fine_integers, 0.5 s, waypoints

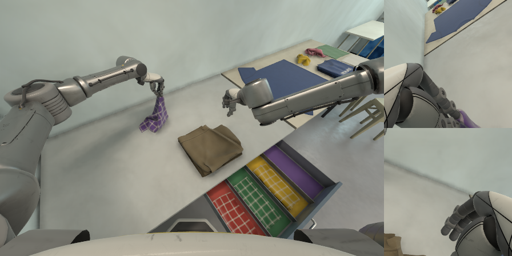R 620 -168 1071, 8 5 -100, 99 10 8, 36, tips 14 24 134, 24 76 136, 7 77 135, -11 78 131. L 801 186 1020, 1 -1 -100, -65 76 -2, 0, tips 17 -40 135, 25 -54 136, 6 -53 136, -11 -52 131. Base. Head 0 52. Camera 134 -1 1551, 62 0 -79, 0 -100 0
61996,-16814,107098,20915,23054,1393,3614,1427,2436,13400,2446,7649,13550,659,7692,13499,-1126,7756,13141,80134,18633,101979,-10783,29431,-282,0,1671,-3985,13497,2508,-5431,13579,617,-5344,13593,-1121,-5164,13139,0,0,0,-17,9002

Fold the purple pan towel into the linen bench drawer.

61965,-16801,107135,20913,23048,1389,3631,1422,2418,13401,2444,7653,13548,657,7676,13496,-1123,7761,13138,77304,19292,106327,-13016,28401,-587,0,1971,-6189,12697,2163,-4202,13071,573,-4632,13223,-1122,-5235,13137,2,2,2,-20,9003
